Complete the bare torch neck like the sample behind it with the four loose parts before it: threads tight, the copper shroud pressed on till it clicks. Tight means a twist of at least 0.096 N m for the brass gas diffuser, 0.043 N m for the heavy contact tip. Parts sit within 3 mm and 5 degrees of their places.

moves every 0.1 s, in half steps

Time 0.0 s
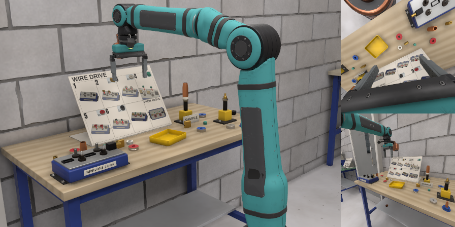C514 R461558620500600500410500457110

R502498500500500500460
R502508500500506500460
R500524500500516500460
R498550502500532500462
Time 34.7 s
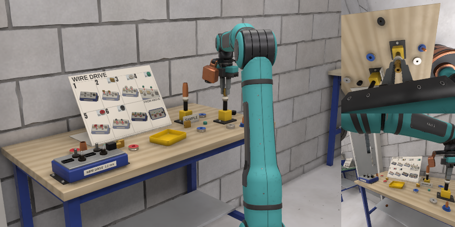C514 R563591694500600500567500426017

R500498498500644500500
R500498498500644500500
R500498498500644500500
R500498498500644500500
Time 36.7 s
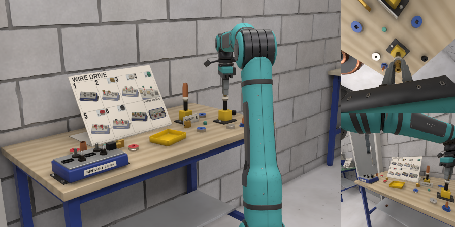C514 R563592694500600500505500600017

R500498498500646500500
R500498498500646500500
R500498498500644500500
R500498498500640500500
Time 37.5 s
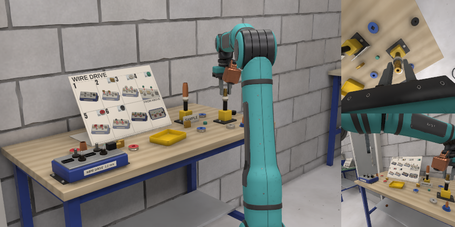C514 R563592694500600500597500525028

hold
R497496496500496500500
R498498498500456500500
R500498498500412500500
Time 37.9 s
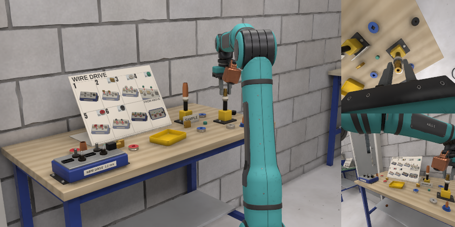C514 R563592694500600500595500532028

R500498498500374500500
R499496496500358500500
R499496496500354500500
R499496496500352500500
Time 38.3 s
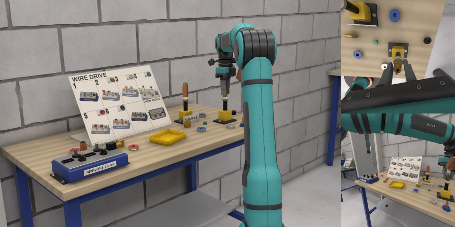C514 R563592694500600500547500588028

R500498498500352500500
R500498498500352500500
R498498498500352500500
R498496498500352502500
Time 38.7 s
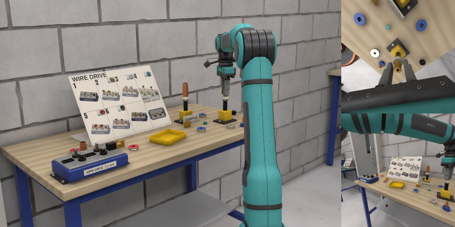C514 R563592694500600499469501595028

R498496498502352502500
R500496498502352502500
R499498496502352500500
R499498496500350500500
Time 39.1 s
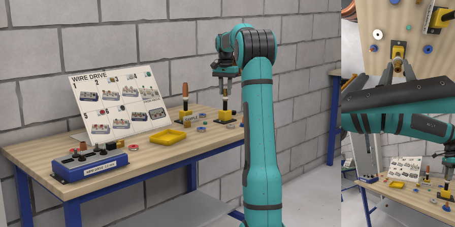C514 R563592694500600500410500544028

R499498496500350500500
R500496498500352500500
R500496498500352500500
R500496498500352502500
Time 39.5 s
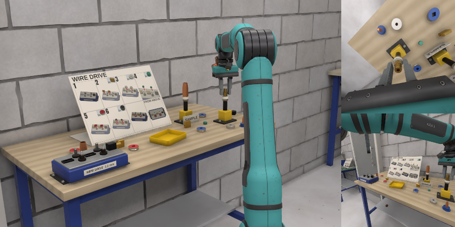C514 R563592694500600500406500465028

R500498498500352502500
R500498498500356502500
R499498496500380500500
R499496496500408500500
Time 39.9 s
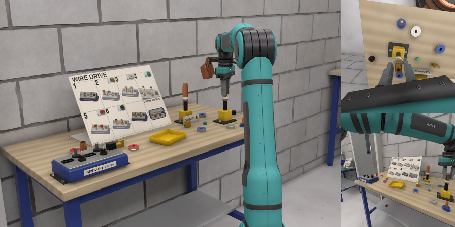C514 R563592694500600500454500411028

R499496496500444500500
hold
hold
R498498498500498500473
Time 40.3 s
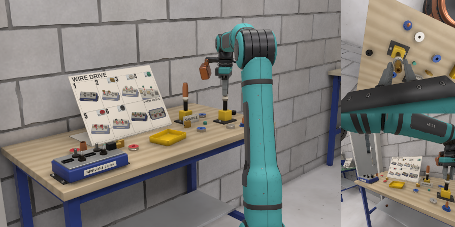C514 R563592694500600500471500404028

hold
hold
hold
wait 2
R500496498500524500500
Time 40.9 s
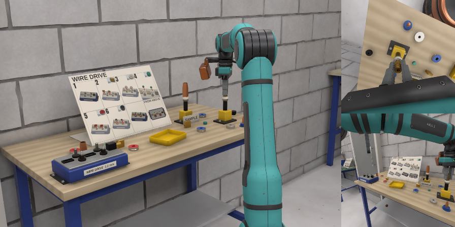C514 R563592694500600500471500404017

R500496498500550500500
R500496498500586500500
R500496498500612500500
R500496498500630500500
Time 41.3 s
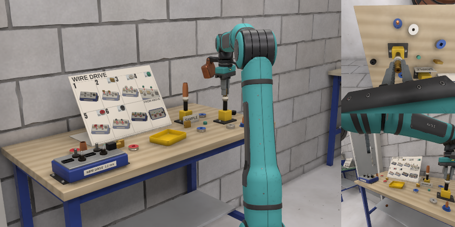C514 R563592694500600500432500427017

R500496498500638500500
R500496498500640500500
R500496498500640500500
R500496498500640498500
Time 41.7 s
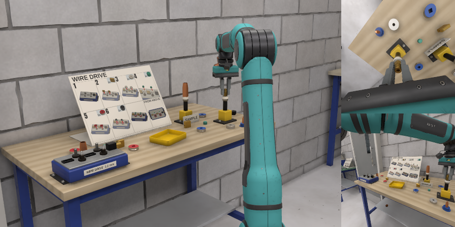C514 R563592694500600500400500493017

R500496498500640498500
R500496498500640498500
R500496498500640498500
R500496498500640498500
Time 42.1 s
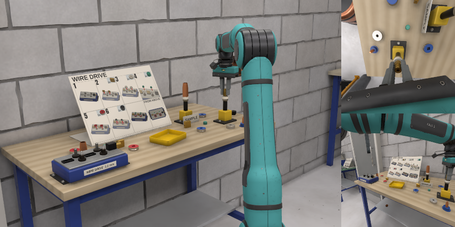C514 R563592694500600500423500564017

R500496498500642498500
R500496498500642498500
R500496498500642498500
R500496498500640500500
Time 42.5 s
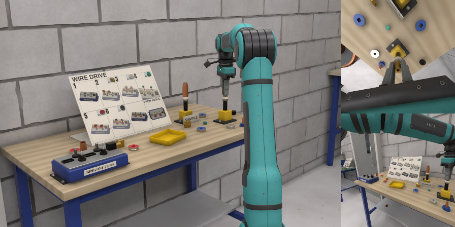C514 R563592694500600500489500599017

R500496498500640500500
R500496498500640500500
R500496498500640500500
R500496498500640500500
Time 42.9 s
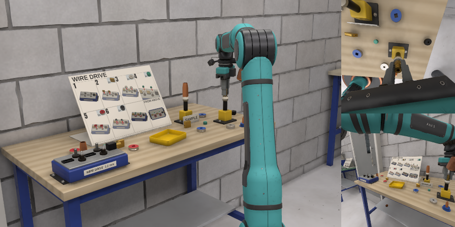C514 R563592694500600500561500579017

R500496498498636500500
R500496498498616500500
R500496498500588500510
R500496498500554500500
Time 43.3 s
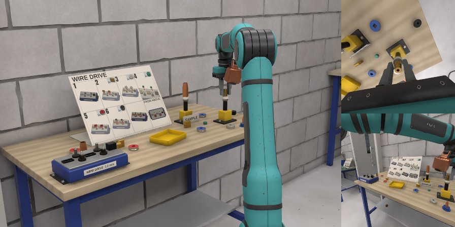C514 R563592694500600500595500530027

hold
hold
R499496496500496500500
R499496496500458500500
